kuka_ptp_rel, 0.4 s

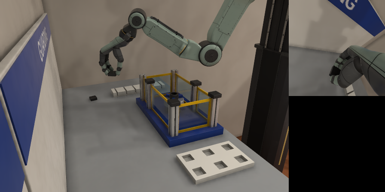R joints 11 19 105 -12 -88 16, 662 -136 218, 2 -1 -100, 86 -50 2, 31, tips 19 29 149, 27 79 150, 5 80 150, -16 74 145. Torso joints 794. Base. Camera 742 873 532, -20 -89 -41, -97 23 -4

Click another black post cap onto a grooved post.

PTP_REL {A1 7.19, A2 -5.04, A3 7.50, A4 12.99, A5 -0.93, A6 -17.93}
GRIP(16.9)
